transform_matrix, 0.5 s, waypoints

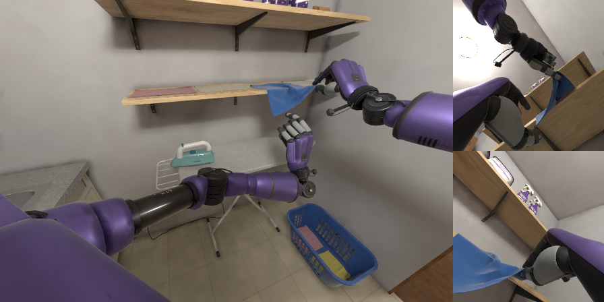R 1113 -39 1347, 82 47 -34, 30 16 94, 0, tips 26 69 219, 29 92 220, 11 79 110, -18 75 98, -39 73 89. L 961 71 1170, 63 68 37, 26 26 -93, 43, tips 26 -34 218, 27 -130 219, 11 -76 130, -17 -70 116, -37 -68 104. Camera 145 37 1453, 78 36 -51, 41 -91 -1
right matrix: -0.495 0.297 0.816 1.113 0.869 0.163 0.468 -0.039 0.006 0.941 -0.339 1.347; gripper: 0.000; thumb: 0.026 0.069 0.219; index: 0.029 0.092 0.220; middle: 0.011 0.079 0.110; ring: -0.018 0.075 0.098; little: -0.039 0.073 0.089
left matrix: 0.733 0.261 0.628 0.961 -0.680 0.263 0.684 0.071 0.013 -0.929 0.370 1.170; gripper: 0.043; thumb: 0.026 -0.034 0.218; index: 0.027 -0.130 0.219; middle: 0.011 -0.076 0.130; ring: -0.017 -0.070 0.116; little: -0.037 -0.068 0.104

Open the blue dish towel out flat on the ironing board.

right matrix: -0.495 0.295 0.817 1.113 0.869 0.164 0.467 -0.039 0.004 0.941 -0.338 1.348; thumb: 0.029 0.103 0.206; index: 0.035 0.059 0.207; ring: -0.017 0.075 0.098; little: -0.038 0.073 0.089
left matrix: 0.728 0.254 0.636 1.016 -0.685 0.270 0.676 0.123 0.000 -0.929 0.371 1.232; gripper: 0.044; little: -0.037 -0.068 0.105
